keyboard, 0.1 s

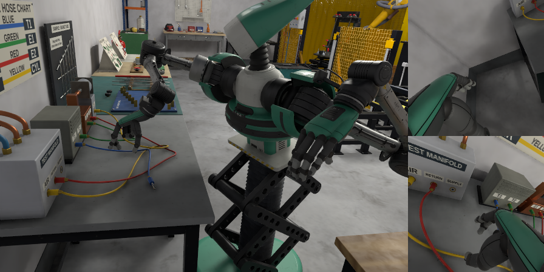R -235 425 914, -6 98 -19, -97 -1 23, 56, tips 15 19 125, 24 102 126, 6 78 126, -10 40 66, -21 39 60. L 247 288 577, 0 100 0, 85 0 53, 96, tips 15 12 123, 21 -106 124, 4 -106 125, -13 -107 122, -28 -104 102. Base. Camera 520, 2 38 93, 100 -5 0

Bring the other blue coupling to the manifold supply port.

R> d8 f2 s6 i1 q3 x4 thumb 0 1 0 middle 0 -2 0
